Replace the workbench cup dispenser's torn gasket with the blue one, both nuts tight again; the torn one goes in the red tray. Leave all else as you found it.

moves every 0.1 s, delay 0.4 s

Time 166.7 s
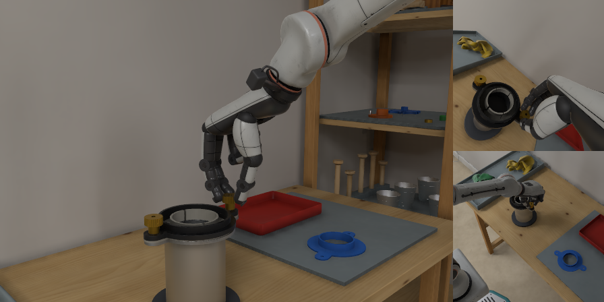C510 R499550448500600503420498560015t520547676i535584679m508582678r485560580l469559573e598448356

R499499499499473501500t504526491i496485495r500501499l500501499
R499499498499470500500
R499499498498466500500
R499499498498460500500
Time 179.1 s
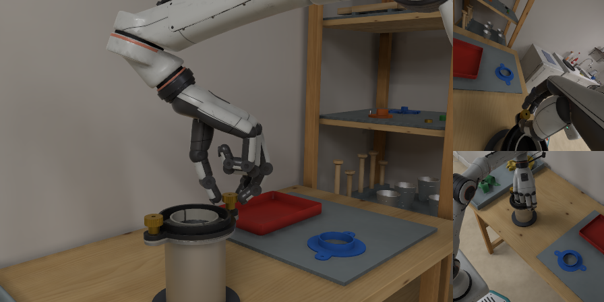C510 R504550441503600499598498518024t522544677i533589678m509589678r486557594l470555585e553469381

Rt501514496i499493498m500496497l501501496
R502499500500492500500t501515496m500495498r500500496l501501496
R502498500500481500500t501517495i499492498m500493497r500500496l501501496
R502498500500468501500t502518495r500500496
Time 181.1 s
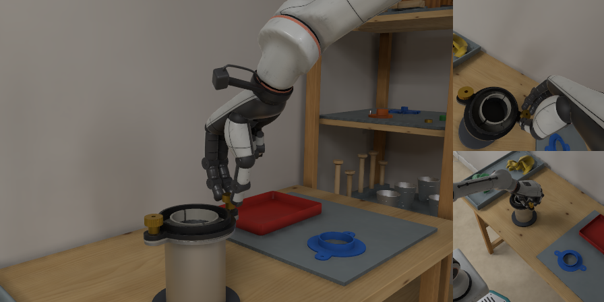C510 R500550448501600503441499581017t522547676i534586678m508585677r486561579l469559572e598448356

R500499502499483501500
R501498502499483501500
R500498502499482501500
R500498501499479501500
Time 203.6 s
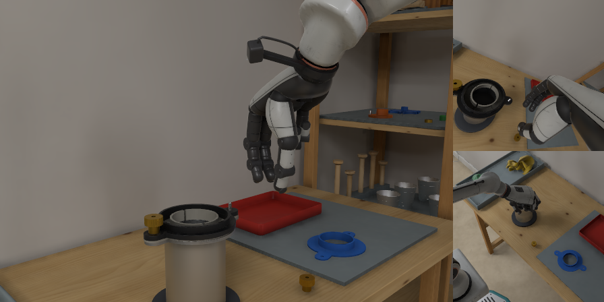C510 R517541441500600503464498593039t522536677i533597678m509596678r486557594l470555584e612449345

R459503480499535499500
R461504481498533499500
R463505481498531499500
R467505482498529499500
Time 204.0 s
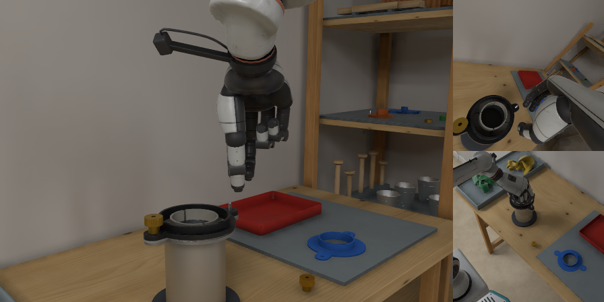C510 R505539434501600503513497599039t522536677i533597678m509596678r486557594l470555584e594449356

R471505485498526500500
R476506488498522500500
R482507492498517500500
R487508494498512501500
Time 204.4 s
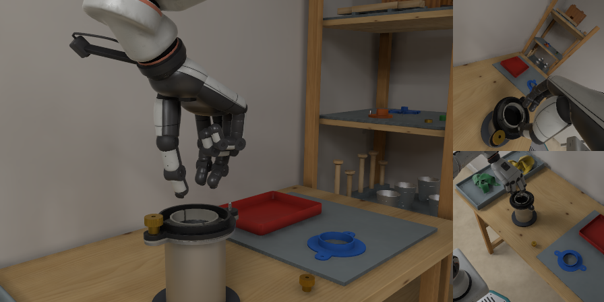C510 R489539424503600503559496581039t522536677i533597678m509596678r486557594l470555584e564457363

R493507496498507501500
hold
hold
hold
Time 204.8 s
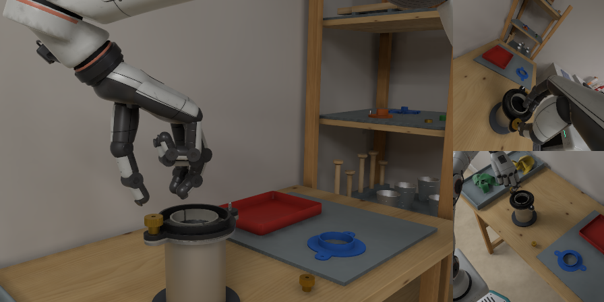C510 R478541417504600502582496557039t522536677i533597678m509596678r486557594l470555584e545470367

R502505499
R502511499
R501513499
R501510500t500503500i500498500m500498500
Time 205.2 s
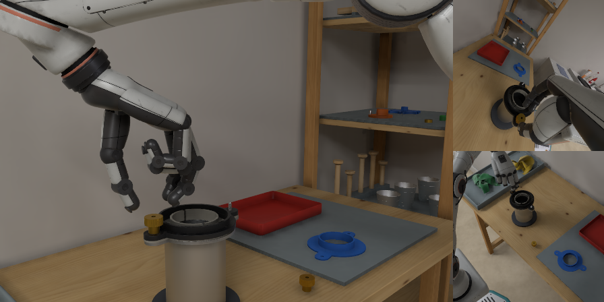C510 R476543416503600501586497551039t522536677i533597678m509596678r486557594l470555584e542474368

R502508500t500506499m500498499r500500499
R502505500t500502500m500498500r499500500
Rt500505499i500497499m500497499r500500499l501500499
R501500500t501512497i499494498m500494498r500500496l501501496
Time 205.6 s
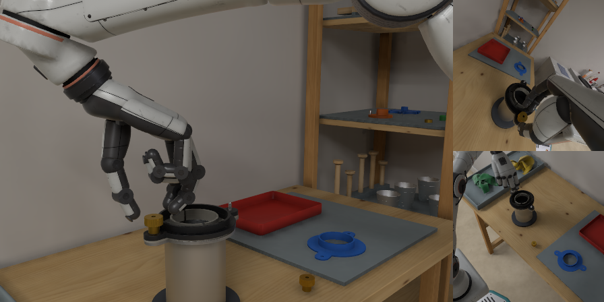C510 R476547415503600500586497552039t522536677i533597678m509596678r486557594l470555584e542474368

Rt500501500i500499500m501500500r500500501l501500500
Rt500505499i500498500m500498500r500500499l500500499
Rt501513497i500494499m500495499r500501496l500501497
Rt502520494i499490498m499490497r500500496l501500496
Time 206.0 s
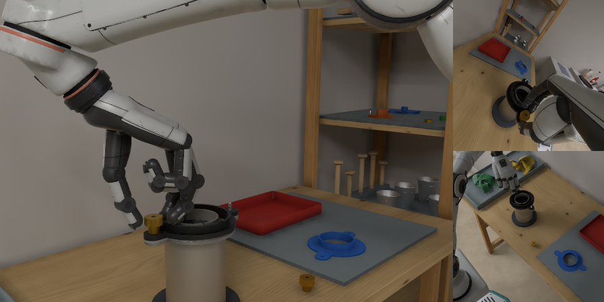C510 R476550415503600500586497552032t522540676i533594678m508594677r486557593l470555584e541474368

Rm500493497r500500496l501501497
Rt501519494i499491498m500493498r500501496l501501497
Rm500493498r500501496l500501497
Rt502520494r500501496l500501497
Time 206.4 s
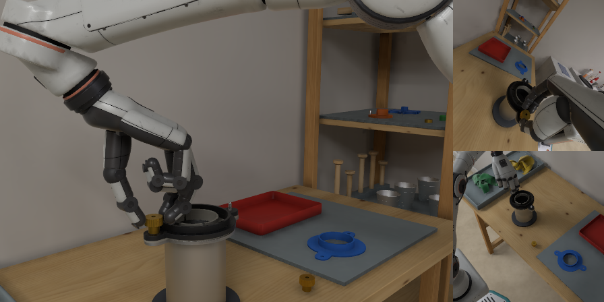C510 R476550415503600500586497552022t522546675i533589677m509589676r486557590l470556581e541474368

R502500500i499491497m500492497r499501496l500501497
R502499500t502521493l500501497
Rr499501497
R502499501
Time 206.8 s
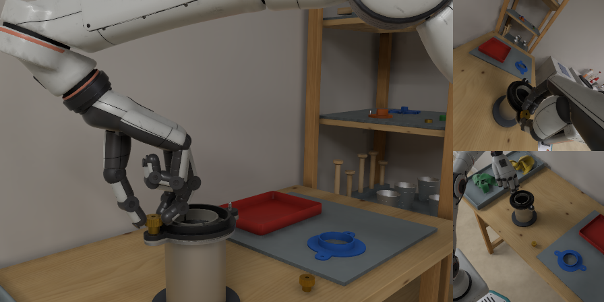C510 R476550415503600500586497552018t522547675i533587677m509586676r486558585l470557577e541474368

Rr500502499l500501499
hold
hold
R502499500500489500500
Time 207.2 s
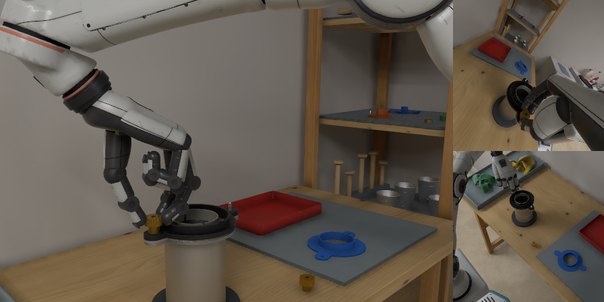C510 R476550415503600500586497552018t522547675i534587677m509586676r486559580l469559573e541474368

R502499500500477500500
R503498500500466501500
R503498501500459501500
R503498501500455501500
R503498501501454501500
R503498501501454501500
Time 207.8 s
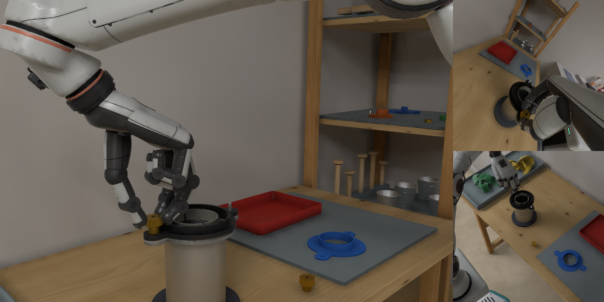C510 R476550416503600500576497565018t522547675i534587677m509586676r486560580l469560572e545470366

R502499501501455501500
R502499501500455501500
R502499501500458502500
R502499501500461502500
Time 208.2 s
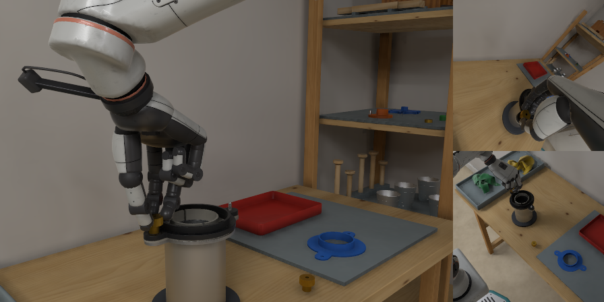C510 R475550419503600501522498598018t522547675i534586677m509586676r486560580l469560572e564457360

R502499501500466502500
R501499501500471502500
R501499501500475502500
R501499501500479501500
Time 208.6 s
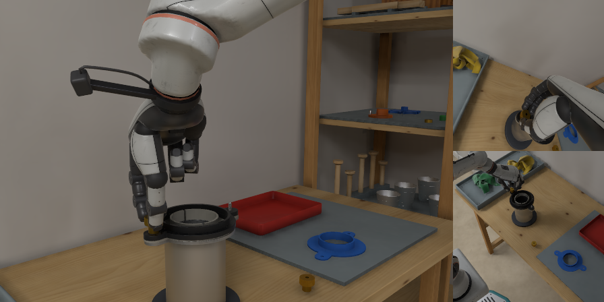C510 R472550420502600502458499591018t522547675i534586677m509586676r486560580l469560572e582451358

R501499501500482501500
R501499501499483501500
R501499501499483501500
R501500501499483501500
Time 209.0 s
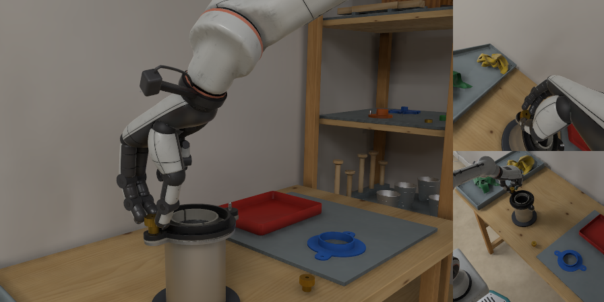C510 R470550420500600503422498563018t522547675i534586677m509586676r486560580l469560572e590449358

R501500501499483501500
R501500501499482501500
R501500501499480500500
R501500500500478500500
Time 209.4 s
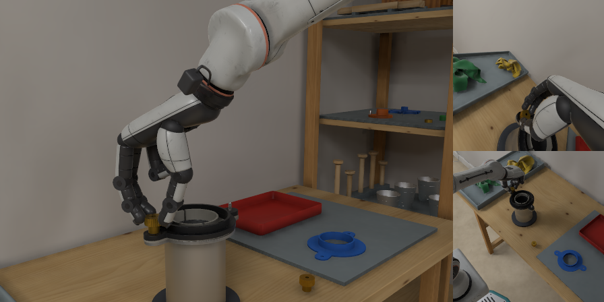C510 R469550419499600502408498540018t522547675i534587677m509586676r486560580l469560572e590449359

R500499500499475501500
R501499500499472501500
R501500501499468500500
R500500501499463500500
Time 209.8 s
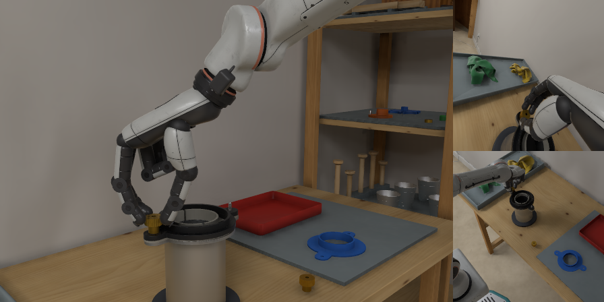C510 R468550419498600502401498513018t523548675i534587677m509586676r486560580l469560572e588450361

R500500501498458499500
R500499500498455499500
R500500500498454499500
R500500500498454498500
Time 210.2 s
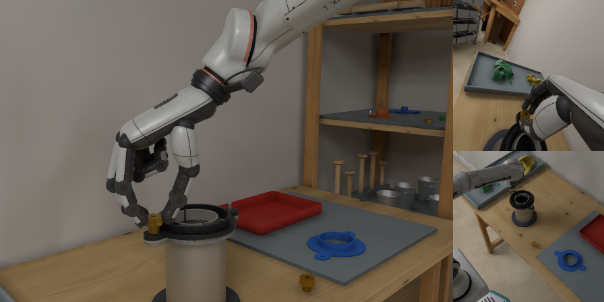C510 R467550417497600502404498471018t523548675i534587677m509586676r486560580l469560572e582452368

R500500500499458498500
R500500499499466498500
R501499499499476498500t501512497i498494499m500496499
R501499499499488497500t500502500i500499500m500499500
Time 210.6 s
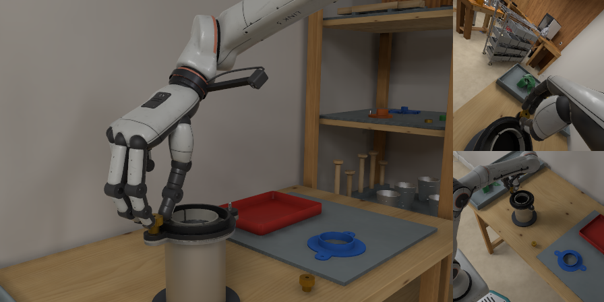C510 R467550414496600500442497419018t523548675i534587677m509586676r486560580l469560572e567461382

R501498499500501497500t500499500i500501500m500501500
R502495498500514498500t499499500m500502500
R503493498500526499500t499499499i500502499
R503493499500536500500t500499500i500503500m500503500
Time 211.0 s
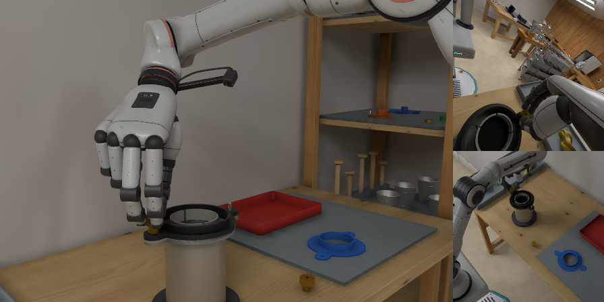C510 R468550413496600498490497401018t523548675i534588677m509586676r486560580l469560572e554473390

R503494499500543501500t500499499i500502500
R503496499500546501500
R503497499501547501500t500498500i500501500m500502500r500498503l500499502
R502498499501545502500t499497501i500502501m500503501r500499505l501497507
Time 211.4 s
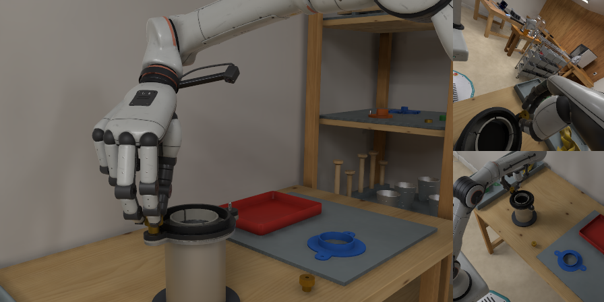C510 R468549413499600498473498404023t523544676i534589677m509588677r486560580l469560572e557469388

R502498499501542502500t499496501i500502501m500503501r500499505l501498504
R503498500502538501500t499497501i500502501r500498509l501498506
R503498499502532501500l500500504
R502498498502528501500r500499506l500500504
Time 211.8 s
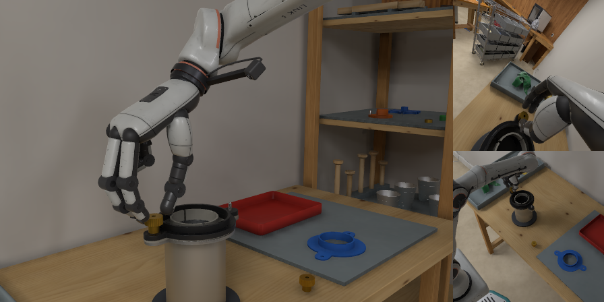C510 R466548415499600498420498441027t523543675i534591677m509591677r486560581l469559573e573457377

R502499499502525501500r500500503l501500502
R502499499502523500500l501500502
R501499499501520500500l501499502
R500499499501519500500
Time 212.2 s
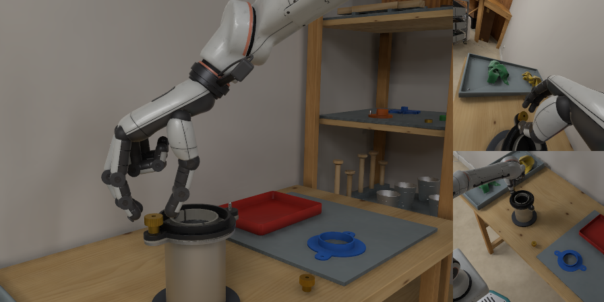C510 R467548418498600499400498493033t522539676i534594678m509593677r486557591l469556581e585451365

R501499500501518500500
R501499500502517500500
R501499499501518500500
R501499499501518500500
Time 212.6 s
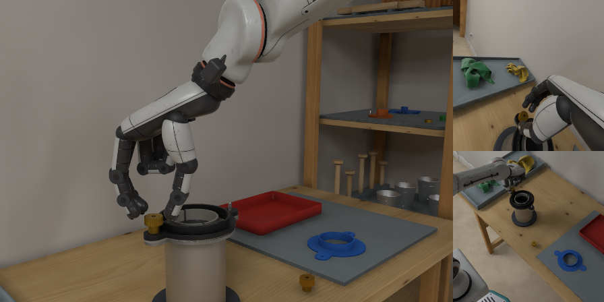C510 R468548419498600501404498528034t522539676i534594678m509593677r486557594l470556584e590449360

R501499500501520499500
R501499500501523499500
R500499500501526499500
R501499500501532499500
